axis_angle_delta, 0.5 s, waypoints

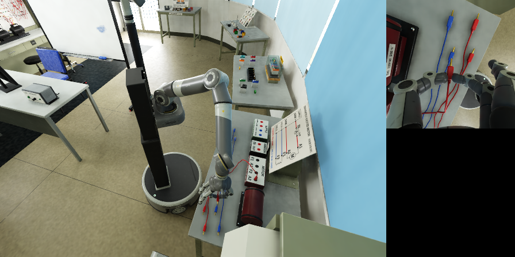R 216 -595 85, -9 -14 -99, -96 27 5, 7, tips 0 -18 157, 30 94 176, 0 12 160, -30 95 176. Base. Camera -4 -1007 1062, 16 70 -70, 97 -25 -3

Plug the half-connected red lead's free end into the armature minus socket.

position: 8.0 9.5 3.0; rotation: 0.76 -0.38 -0.52 17.4; gripper: 0.0; thumb: 0.0 1.3 -0.7; index: 0.0 0.0 0.0; middle: 0.0 -2.2 -1.4; ring: 0.0 0.0 0.0
base: 0.0 0.0 0.0
